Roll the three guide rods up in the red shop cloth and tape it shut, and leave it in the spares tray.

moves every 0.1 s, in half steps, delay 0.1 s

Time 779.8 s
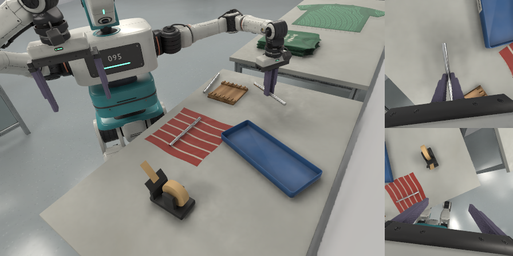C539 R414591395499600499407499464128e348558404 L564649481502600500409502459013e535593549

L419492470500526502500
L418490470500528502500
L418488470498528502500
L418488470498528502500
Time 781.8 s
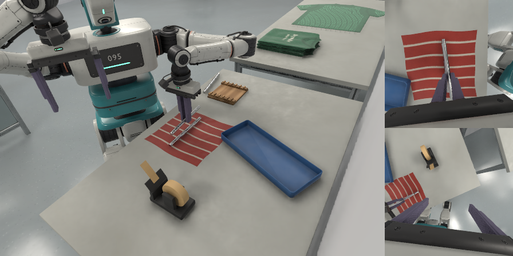C539 R413591395499600499407499464128e348558403 L476655449500600499417501556013e539598489

L475520493500508500500
L484518498
L492514499
L496510501
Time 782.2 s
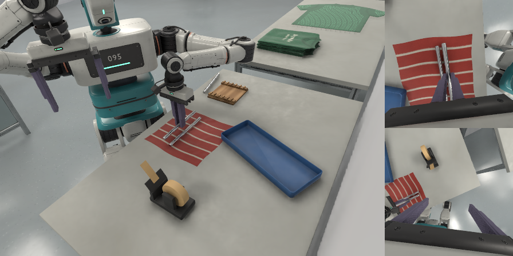C539 R414591395499600499407499464128e348558403 L472658448500600499419501559013e537600485

hold
L500500500
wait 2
L500502500
L500504500
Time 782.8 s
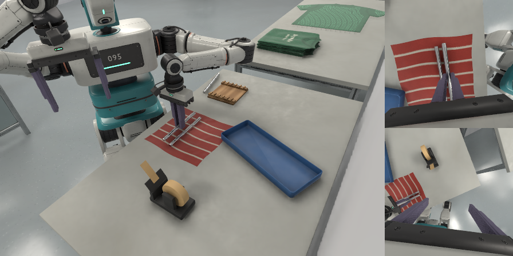C539 R414591395499600499407499464128e348558403 L472660448500600499419501559013e537601484

L500508500
L500512502
L502512502
L502510500
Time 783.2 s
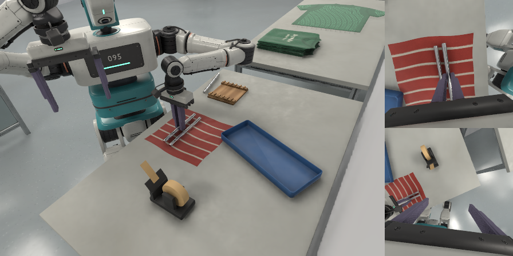C539 R414591395499600500407499464128e348558403 L472662449501600499419501559013e537603485

L500508500
L500506500
L500504500
L500502500
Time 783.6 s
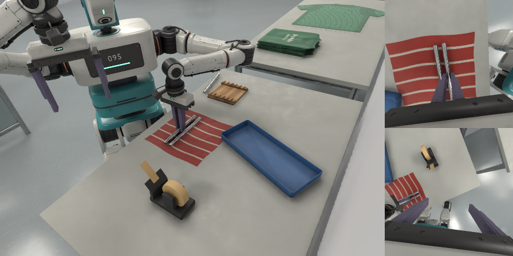C539 R414591395499600499407499464128e348558403 L472664449500600499419501559013e537603485

L500502500
hold
L500500502
L500500502500500500500
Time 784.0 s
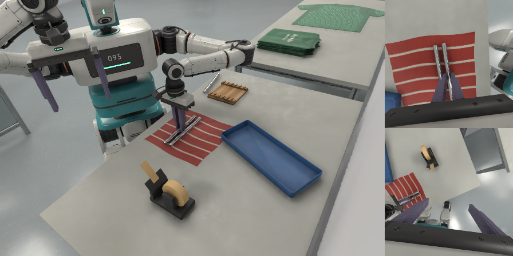C539 R414591395499600499407499464128e348558403 L472664449500600498419501559013e537604485

hold
L500500500
L500502500500500500515
L500502500500500500504
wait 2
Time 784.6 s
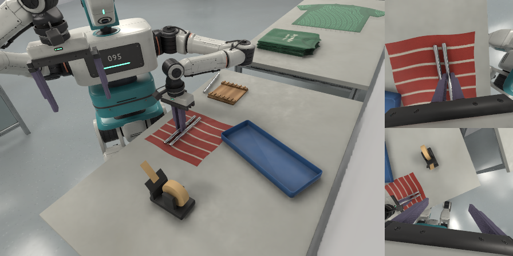C539 R413591395499600499407499464128e348558403 L472664449500600498419501559013e537604486

hold
hold
L500500500
L500494500
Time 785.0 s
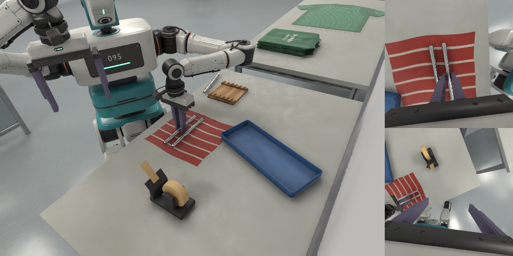C539 R413591395499600499407499464128e348558403 L472665449500600498419501559017e537604486

L500488500
L500478500
L500468500500500500508
L500456500
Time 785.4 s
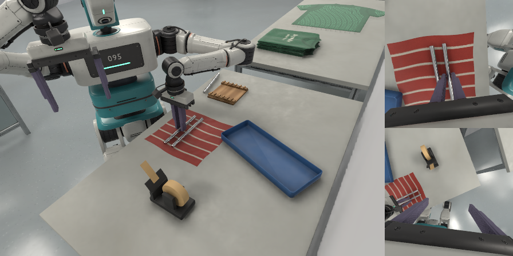C539 R414591395499600499407499464128e348558403 L472662449500600498419501559017e537602485

L500448500500500500515
L500448500
L500454500
L500464500
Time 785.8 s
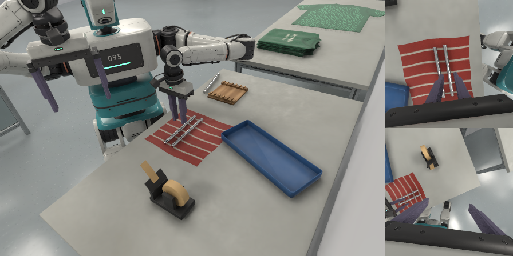C539 R413591395499600499407499464128e348558403 L472651449500600498419501559032e537598484

L500474500
L500486500
L500496500
hold
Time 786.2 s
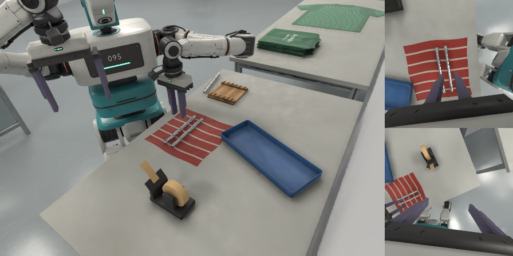C539 R413591395499600499407499464128e348558403 L472646449500600498419501559032e537595484

hold
B499500504
B494500514
B488500529
B483499545
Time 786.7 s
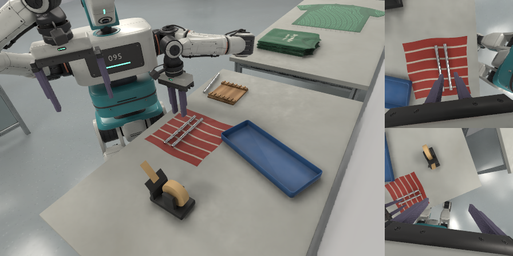C539 R416591397499600500408499461128e349558403 L473646452500600498417501556032e537595487

R502498504 L502500504 B478499557
B475499565
B473498569
B473498570
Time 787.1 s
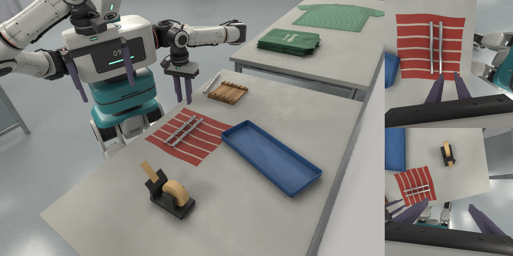C539 R431591410499600499416499445128e363558404 L478646474500600498409501541032e534595517

B474498567
B477499560
B481499550
B486499538
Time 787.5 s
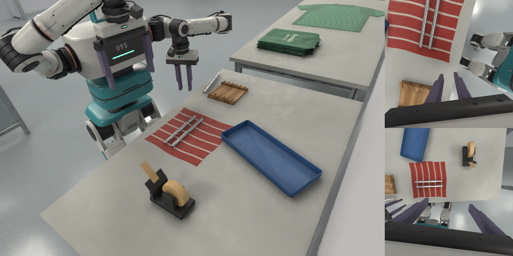C539 R444591427499600499428499430128e379558408 L477646499501600498403501522032e524595553

L500500498 B492500523
hold
R499502496 L499500496
hold
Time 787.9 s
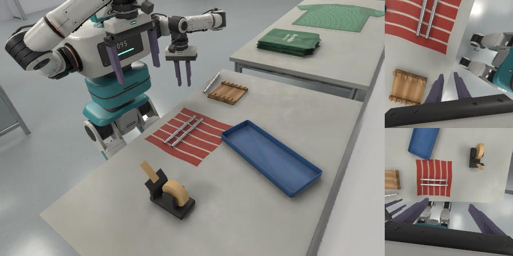C539 R447591432499600499433499426128e385558410 L476646506501600498401501517032e518595566

L500500500
hold
hold
R500500500
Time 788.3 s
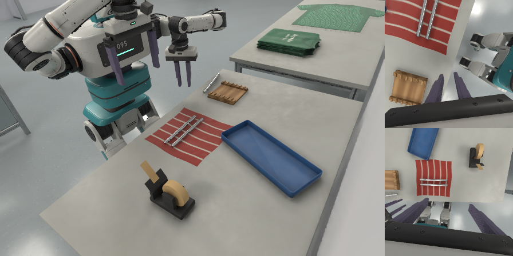C539 R447591431500600499432499426128e385558409 L476646505501600498401501517032e519595565

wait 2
R498504498500506500500 L505500505500502500500
R497508494500512500494e488492500 L512502513
R495512491500516500500e478486501 L519502520500504500500
R493514489500522500487e474484501 L526502527500508500500
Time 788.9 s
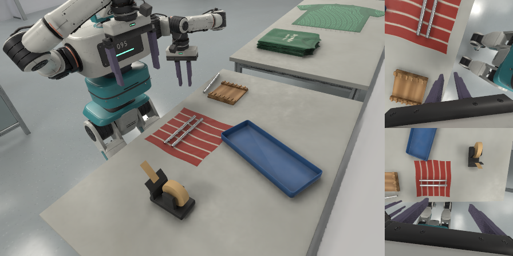C539 R447592431499600499429499429128e383558409 L477646507501600498402501518032e519595567

R490518485500530500500e472484500 L533502534500508500500
R490522483500534500481e470484500 L539502539500508500500
R489524481500536500500e470486502 L540504541500510500500
R489524481500536500494e470486502 L538504542502512500500
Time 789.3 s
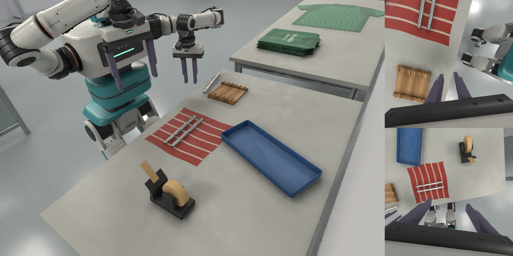C539 R445596428499600499416499446109e377554409 L484646514501600498403501523032e516596580

R488524481500536500500 L540504543502510500500
R487522479500536500494 L542506543500510498500
R489524479500536500500 L542506543500510498500
R491524481500538500494 L540504543500510500500
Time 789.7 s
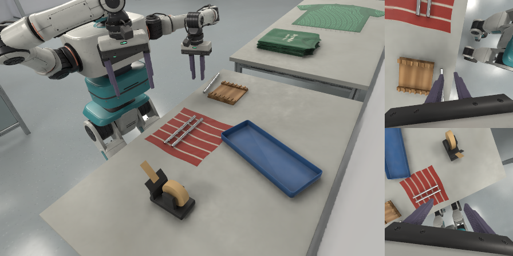C539 R442601424499600499404499471097e372553409 L493647523501600498405501531032e511596594

R489524481500538500500 L540504543502510500500
R489522481500536500494e481502496 L538504542502508500500
R489524481500536500500 L535508536500508500500
R489524481500536500493 L528510529500506498500
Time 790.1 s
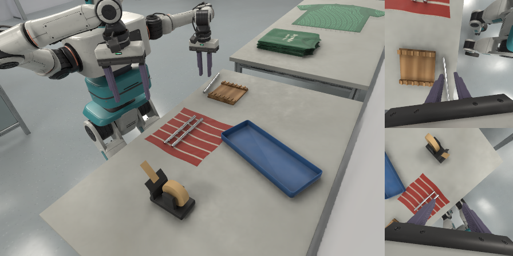C539 R440607419499600500400499502085e368555407 L503648533500600498408501539032e503596608

R489526481500536500500 L521512521502504498500
R489524481500536500494 L516516516502504500500
R489524481500536500500 L509520511500502500500
R489524481500536500494 L505522507
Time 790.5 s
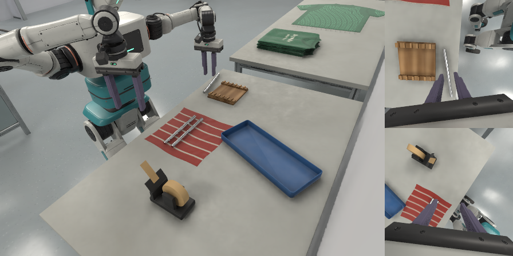C539 R438613415499600500404499530072e364557405 L507652538500600499409501542032e500595612

R488524481500536500500e484502498 L503522506
R488524481500536500496 L502522504
R490520485500530500500 L502520504
R490518487500524500500 L502518504
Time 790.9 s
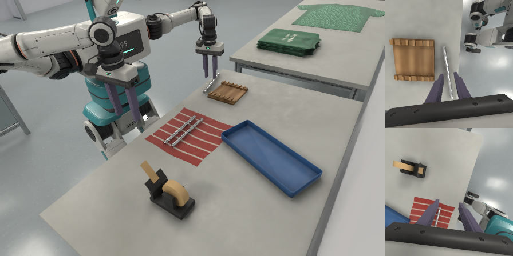C539 R436617412499600501414499552062e362558405 L508656539501600498409501542032e499595613

R493514489500520500500 L502512502
R497510492500514500500 L502508502
R499504496
R500500500498502500503
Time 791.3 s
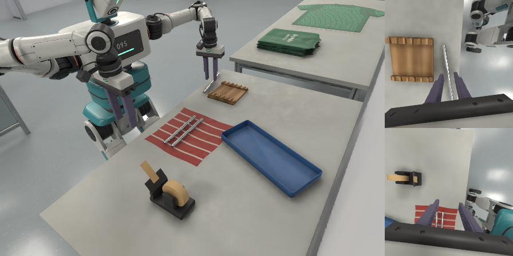C539 R435620409499600501423499564062e360559404 L508659539501600498409501542032e498596613

R500500500
hold
hold
R500500500502500500495
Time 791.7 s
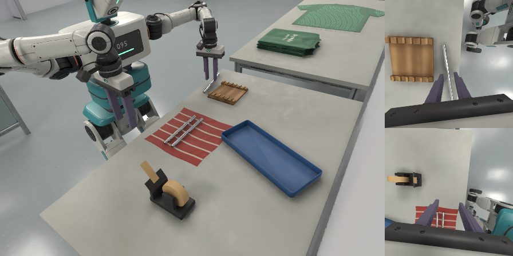C539 R435621409499600500424499565065e360559404 L508659539501600498409501542032e498596614

hold
hold
R500500500500500500505 L500504500500500500503
L502508500500500500497
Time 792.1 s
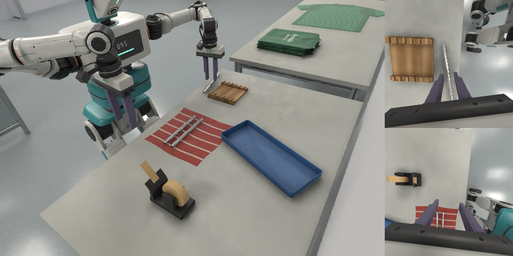C539 R435621409499600501424499565060e360559404 L508659539501600498409501542032e498596614

L502512500
L502516500500502500492
L502518502
L502516502
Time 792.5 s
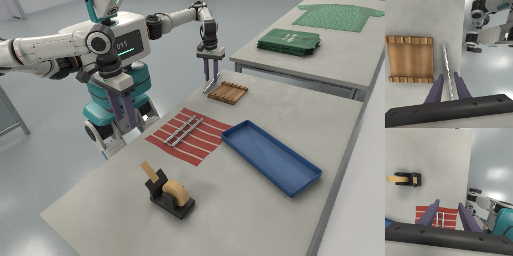C539 R435621409499600501424499565060e360559404 L509661539501600498409501542027e498596614

L502512500
L502508500
hold
L500502500500500500503
